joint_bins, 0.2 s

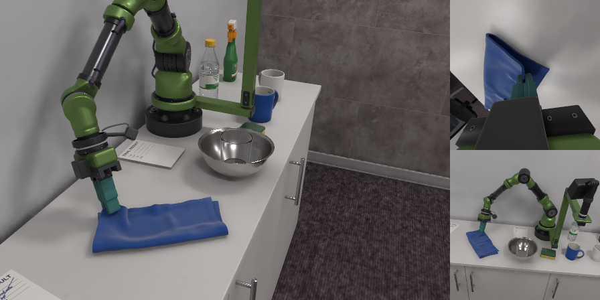R joints -11 37 -14 101 34 49 -24, 471 74 767, 16 35 -92, -39 -84 -39, 4. Camera 1123 525 1332, -83 -27 -48, -33 94 4

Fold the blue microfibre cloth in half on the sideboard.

130 129 129 130 130 126 125 12
